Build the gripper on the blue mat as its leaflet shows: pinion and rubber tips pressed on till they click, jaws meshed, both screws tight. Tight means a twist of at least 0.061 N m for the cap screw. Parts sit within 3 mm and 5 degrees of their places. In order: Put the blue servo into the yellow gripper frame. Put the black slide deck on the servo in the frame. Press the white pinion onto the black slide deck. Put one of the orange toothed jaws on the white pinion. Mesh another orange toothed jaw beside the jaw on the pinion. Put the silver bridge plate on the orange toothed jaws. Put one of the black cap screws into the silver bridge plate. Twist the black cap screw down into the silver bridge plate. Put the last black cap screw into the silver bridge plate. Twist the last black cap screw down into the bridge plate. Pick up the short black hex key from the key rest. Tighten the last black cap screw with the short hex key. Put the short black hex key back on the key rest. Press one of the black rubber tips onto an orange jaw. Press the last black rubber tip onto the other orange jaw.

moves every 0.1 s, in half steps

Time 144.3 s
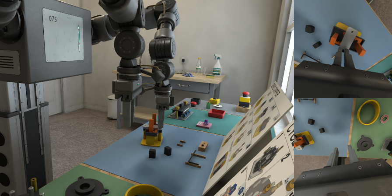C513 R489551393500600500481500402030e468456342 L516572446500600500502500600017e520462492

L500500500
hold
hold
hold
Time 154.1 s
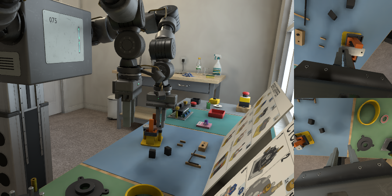C513 R489551393500600500481500402030e468456342 L516572446500600500408501538007e522466495

L497506501502572501500
L497506501502554501500
L497506501499532502500
hold
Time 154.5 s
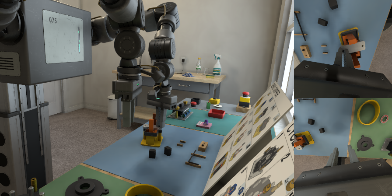C513 R489551393500600500481500402030e468456342 L516572446500600500424500565007e521464494

hold
hold
hold
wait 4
L497506501502516501500
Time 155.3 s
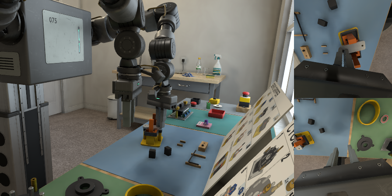C513 R489551393500600500481500402030e468456342 L516572446500600499425500566007e521464494

L497506501502536501500
L497506501500560500500e499502497
L497506501500576500500e501504503
L497506501500584500500
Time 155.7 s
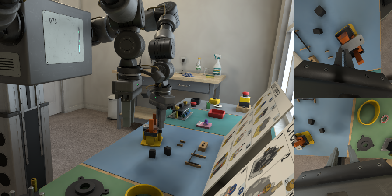C513 R489551393500600500481500402030e468456342 L516572446501600500457501590007e520464494

L499506502502586501500
L499506502502572501500
L499506502502556501500
L499506502500532500500
